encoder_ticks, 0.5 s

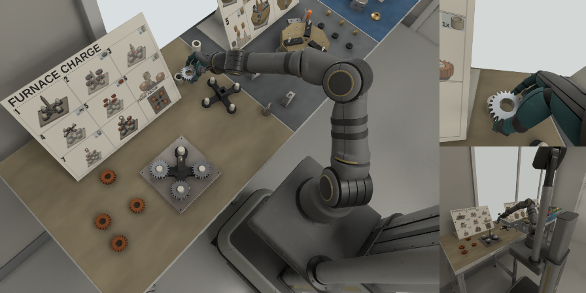R joints 39 43 40 94 110 -10 -93, 640 -30 63, 26 43 -86, 87 -50 1, 34, tips 12 6 105, 12 69 105, 5 37 55. Torso joints 529. Base. Camera 192 429 912, 21 -36 -91, -73 -68 10
2497,2535,2505,3122,3300,1929,986,34,12,6,105,12,69,105,5,37,55,529,0,0,2048

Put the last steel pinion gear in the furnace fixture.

2488,2292,2510,3430,3307,2095,1026,19,14,29,102,15,46,101,5,37,53,529,0,0,2048
